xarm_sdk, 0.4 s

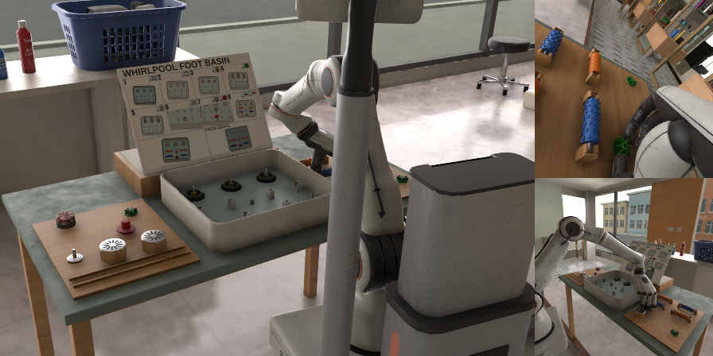R 594 -187 -1, -9 -6 -99, -26 -96 8, 14, tips 24 42 155, 24 93 157, 9 62 105, -14 58 93, -30 56 85. Base. Camera -795 582 754, 84 -34 -42, -36 -93 2
arm.set_servo_cartesian([594.2, -187.3, -0.7, 175.4, 3.9, -15.2])
arm.set_gripper_position(88)
arm.move_thumb(23.8, 42.0, 154.6)
arm.move_index(24.1, 93.5, 157.0)
arm.move_middle(9.0, 61.5, 105.4)
arm.move_ring(-13.7, 57.6, 93.4)
arm.move_little(-30.5, 55.9, 84.5)
base.move(0.0, 0.0, 0.0)

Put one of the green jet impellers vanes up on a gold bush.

arm.set_servo_cartesian([594.0, -186.7, 2.9, 175.3, 3.9, -15.3])
arm.set_gripper_position(0)
arm.move_thumb(24.8, 45.5, 152.8)
arm.move_index(25.1, 87.6, 154.4)
arm.move_middle(9.0, 61.0, 97.1)
arm.move_ring(-14.2, 57.5, 87.0)
arm.move_little(-28.9, 57.0, 78.1)
